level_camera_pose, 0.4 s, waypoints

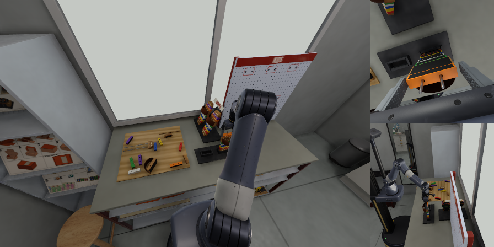R 302 630 573, 0 100 -1, 98 0 21, 103. Base. Head -12 43. Camera 843, 0 68 73, 100 0 0
R576658393500600499598500521103 B500500500 E500500

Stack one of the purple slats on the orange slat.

R574649393501600499598499519103
